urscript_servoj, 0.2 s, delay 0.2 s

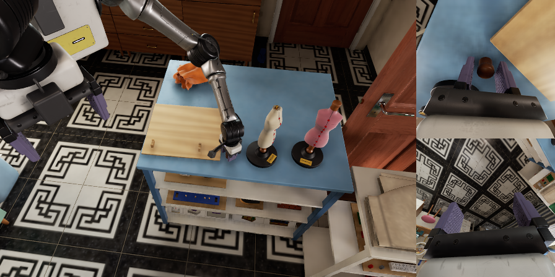R joints 114 20 -80 63 103 -115 48, 587 -136 729, 0 0 -100, 0 100 0, 94. L joints 36 38 -65 65 57 -63 100, 500 349 27, -1 0 -100, -97 25 1, 41. Torso joints 589. Base. Camera 891 -149 1029, -42 40 -82, 68 73 1
servoj([1.9812, 0.3469, -1.3999, 1.1024, 1.7977, -2.0131, 0.8402]) # right
rq_move(0) # right
servoj([0.6310, 0.6684, -1.1320, 1.1266, 0.9960, -1.1036, 1.7514]) # left
rq_move(144) # left
set_torso([0.589])
set_base([0.000, 0.000, 0.0000])

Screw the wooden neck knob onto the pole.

servoj([0.6288, 0.6713, -1.1329, 1.1347, 0.9861, -1.0994, 1.7607]) # left
rq_move(209) # left
